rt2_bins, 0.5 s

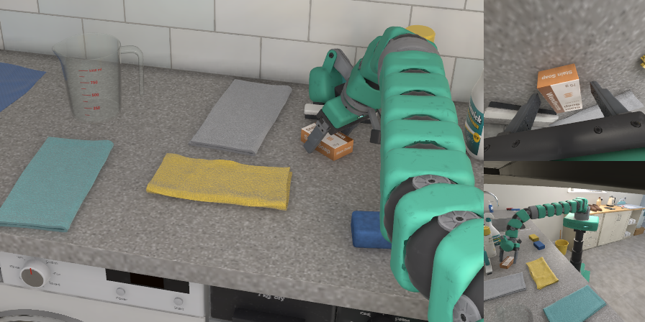R 806 -353 23, 49 7 -87, -13 99 1, 84. Camera -187 475 827, 70 -45 -56, -53 -85 1

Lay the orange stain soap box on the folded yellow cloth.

0 128 127 128 128 128 128 164
